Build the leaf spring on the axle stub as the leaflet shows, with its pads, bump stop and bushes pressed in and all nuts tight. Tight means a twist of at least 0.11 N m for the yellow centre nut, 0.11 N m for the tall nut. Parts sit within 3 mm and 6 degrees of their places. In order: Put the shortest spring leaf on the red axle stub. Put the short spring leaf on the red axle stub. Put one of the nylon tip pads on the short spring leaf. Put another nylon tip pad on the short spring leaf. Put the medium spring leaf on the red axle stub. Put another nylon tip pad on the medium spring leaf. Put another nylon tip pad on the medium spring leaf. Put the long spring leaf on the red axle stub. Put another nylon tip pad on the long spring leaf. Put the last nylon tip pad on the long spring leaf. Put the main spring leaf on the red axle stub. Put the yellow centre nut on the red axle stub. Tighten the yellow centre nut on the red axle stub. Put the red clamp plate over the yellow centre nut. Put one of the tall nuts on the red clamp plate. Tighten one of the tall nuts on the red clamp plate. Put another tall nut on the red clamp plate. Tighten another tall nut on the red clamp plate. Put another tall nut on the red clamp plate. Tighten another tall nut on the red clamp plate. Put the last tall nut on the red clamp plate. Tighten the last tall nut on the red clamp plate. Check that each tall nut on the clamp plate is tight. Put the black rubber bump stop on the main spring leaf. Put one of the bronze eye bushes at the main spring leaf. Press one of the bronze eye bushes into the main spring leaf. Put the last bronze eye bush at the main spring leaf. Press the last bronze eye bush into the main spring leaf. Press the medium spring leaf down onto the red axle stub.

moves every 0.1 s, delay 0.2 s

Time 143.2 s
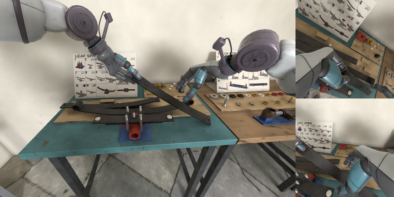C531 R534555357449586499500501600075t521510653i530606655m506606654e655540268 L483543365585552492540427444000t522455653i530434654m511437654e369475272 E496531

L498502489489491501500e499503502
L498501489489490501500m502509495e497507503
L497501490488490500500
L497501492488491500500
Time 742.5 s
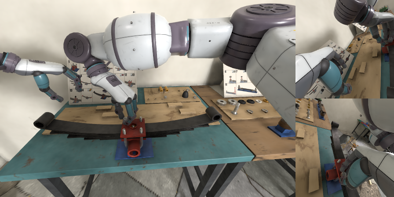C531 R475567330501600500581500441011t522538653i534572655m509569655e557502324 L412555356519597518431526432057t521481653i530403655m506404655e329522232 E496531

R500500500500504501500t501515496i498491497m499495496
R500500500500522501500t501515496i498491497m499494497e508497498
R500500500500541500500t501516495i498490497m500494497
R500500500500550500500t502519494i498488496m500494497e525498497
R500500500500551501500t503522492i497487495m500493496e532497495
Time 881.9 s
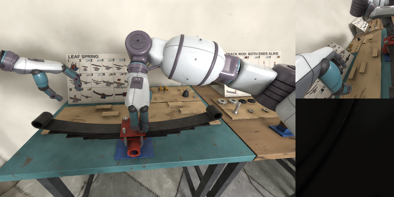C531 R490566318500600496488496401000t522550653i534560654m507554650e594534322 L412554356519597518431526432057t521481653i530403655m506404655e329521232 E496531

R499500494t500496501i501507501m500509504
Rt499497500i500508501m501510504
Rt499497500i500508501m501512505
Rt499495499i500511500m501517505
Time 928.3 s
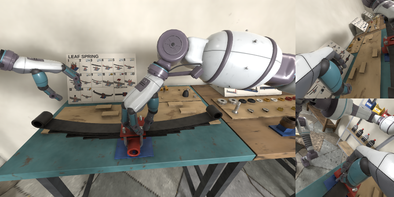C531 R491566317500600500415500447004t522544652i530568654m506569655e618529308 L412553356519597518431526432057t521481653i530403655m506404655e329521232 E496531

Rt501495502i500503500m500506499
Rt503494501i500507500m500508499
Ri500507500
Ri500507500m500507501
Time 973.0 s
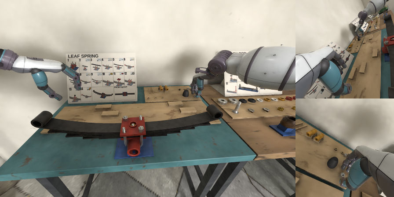C531 R574586411500600500500500600023t522536653i534579654m509581654e639524289 L412553356519597518431526432057t521481653i530403655m506404655e329521232 E496531

hold
R500502501i500501500
hold
hold
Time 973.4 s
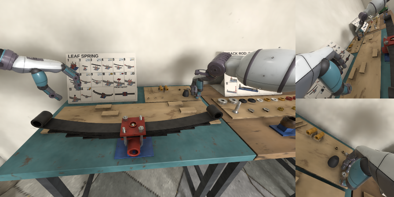C531 R574588411500600500500500600025t521535653i534581655m509581655e639525289 L412553356519597518431526432057t521481653i530403655m506404655e329521232 E496531

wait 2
Rt500502500i500499500m500498500
Rt500506500i500496500m500494500
R500502500
R500502500t500506499i500496500m500494499
Rt500506499i500496500m500494499
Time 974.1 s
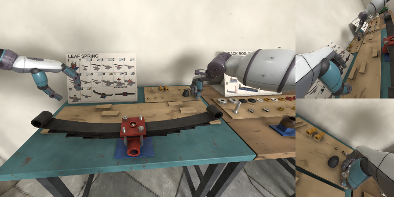C531 R574588411500600500500500600023t521536654i534580654m509579655e639525289 L412553356519596518431526432057t521481653i530403655m506404655e329521232 E496531

Ri500496500m500495500
Rt500504500i500495500m500496500
Rt500499500i500498500m500495500
Ri500501500m500498500
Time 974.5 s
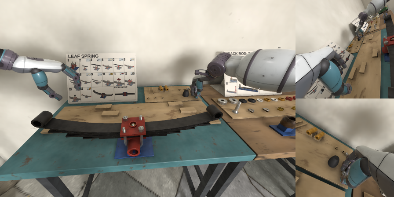C531 R574588411500600500500500600011t521541653i534575655m509572654e639525289 L412553356519596518431526432057t521481653i530403655m506404655e329521232 E496531

Rt500504499i499498499m500499499
Rt501507498i499497499m500499499
hold
hold
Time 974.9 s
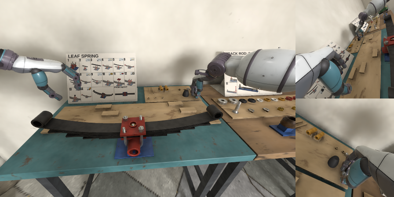C531 R574588411500600500500500600010t521541653i534574655m509569655e639525289 L412553356519596518431526432057t521481653i530403655m506404655e329521232 E496531

hold
Rt500505499
hold
hold
hold
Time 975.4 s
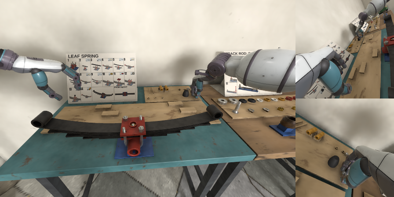C531 R574588411500600500500500600008t521542653i533573654m509569654e639525289 L412553356519596518431526432057t521481653i530403655m506404655e329521232 E496531

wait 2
R500499500
R500496500
R500493501
R500490500e500494499
R500488500
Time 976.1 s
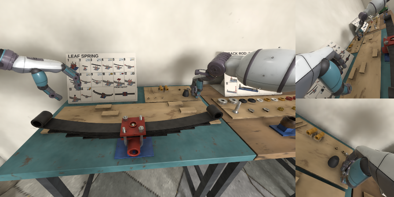C531 R574587411500600500500500600008t521542653i534573655m509570654e639525289 L412553356519597518431526432057t521481653i530403655m506404655e329521232 E496531

R500485501
R500484501
R500484501
R500489500
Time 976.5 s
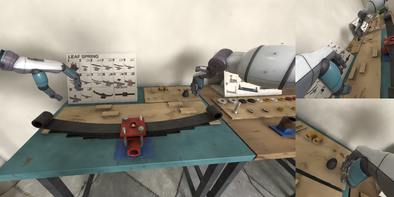C531 R574583411500600500500500600008t521542653i534573655m509570654e639523289 L412553356519596518431526432057t521481653i530403655m506404655e329521232 E496531

hold
hold
hold
hold
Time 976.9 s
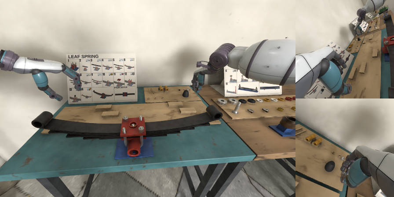C531 R574578411500600500500500600008t521542653i534573655m509570654e639522289 L412553356519596518431526432057t521481653i530403655m506404655e329521232 E496531

hold
R499500500
hold
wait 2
R500498499500498500500
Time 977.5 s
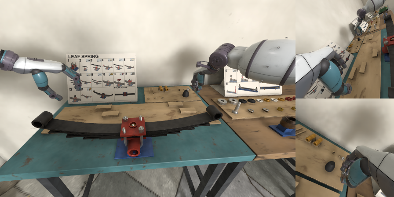C531 R574578411500600500500500600008t521542653i534573655m509570654e638522289 L412553356519597518431526432057t521481653i530403655m506404655e329521232 E496531

R499496498500495500500
R498494497500493500500e503498496
R497494497500491501500
R495492496500489501500
R495493495500487500500
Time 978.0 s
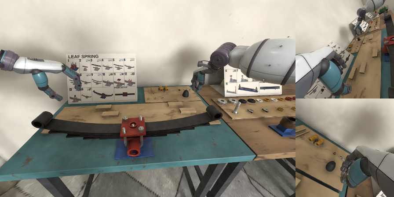C531 R573577411500600500494500600008t521542653i534573655m509570654e639522288 L412554356519597518431526432057t521481653i530403655m506404655e329521232 E496531

R494489494500485500500
R493487492500484500500e502498497
R493486492500483501500
R492487492500483501500
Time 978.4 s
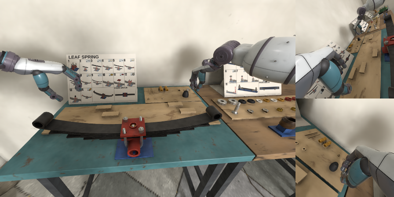C531 R571574409500600500475500597008t521542653i534573655m509570654e640523287 L412554356519597518431526432057t521481653i530403655m506404655e329522232 E496531

R492488493499483500500
R491490493499483500500
R489491491499483501500e497499503
R488494489499483501500
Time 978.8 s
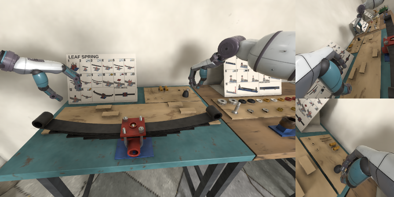C531 R568568405500600500452500588008t521542653i534573655m509570654e641523286 L412554356519596518431526432057t521481653i530403655m506404655e329522232 E496531

R487494488500483500500
R487496488500483500500
R487497488500483500500
R487496488499483500500
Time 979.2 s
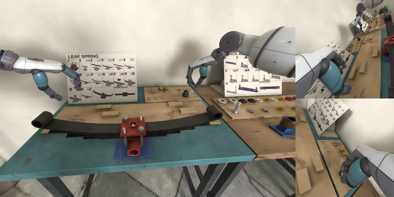C531 R563565401500600500431500573008t521542653i534573655m509570654e640523287 L412553356519597518431526432057t521481653i530403655m506404655e329521232 E496531

R486495488499483500500
R485495488499483500500e494499507
R485497487499484500500
R485496487499484500500
